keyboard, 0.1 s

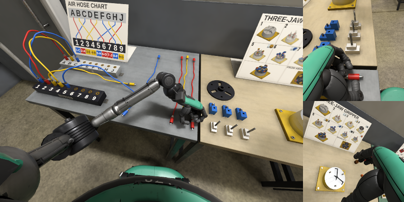R 519 51 127, 0 100 1, 58 -1 82, 96, tips 15 -12 123, 21 106 124, 4 106 125, -13 107 122, -28 104 102. L 163 446 196, 7 87 -49, -99 0 -15, 14, tips 18 -27 106, 17 -67 108, 6 -43 74, -10 -40 66, -22 -39 59. Base. Head 5 48. Camera 473, -1 82 58, 100 1 0

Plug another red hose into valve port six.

L> d2 f8
